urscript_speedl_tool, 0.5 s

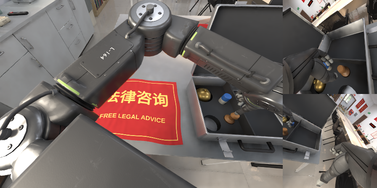R 535 211 -42, 0 100 0, 50 0 87, 81, tips 13 -10 103, 18 89 104, 3 89 105, -11 90 102, -24 88 86. L 343 347 180, 0 100 0, -75 0 -66, 31, tips 13 -17 104, 20 -61 105, 5 -61 105, -9 -34 56, -18 -33 50. Base. Head 30 55. Camera 1242, 0 82 57, 100 0 0

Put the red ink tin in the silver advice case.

speedl(in_tool([0.001, -0.001, -0.001, 0.00, 0.00, 0.00]), a=5) # right
rq_move(0) # right
set_thumb([0.000, 0.000, 0.000]) # right
set_index([0.000, 0.000, 0.000]) # right
set_middle([0.000, 0.000, 0.000]) # right
set_ring([0.000, 0.000, 0.000]) # right
set_little([0.000, 0.000, 0.000]) # right
speedl(in_tool([-0.065, 0.024, -0.034, -0.01, 0.00, -0.03]), a=5) # left
rq_move(156) # left
set_thumb([0.000, 0.000, 0.000]) # left
set_index([0.000, 0.000, 0.000]) # left
set_middle([0.000, 0.000, 0.000]) # left
set_ring([0.000, 0.000, 0.000]) # left
set_little([0.000, 0.000, 0.000]) # left
set_base([0.000, 0.000, 0.000])
set_head([0.00, 0.00])
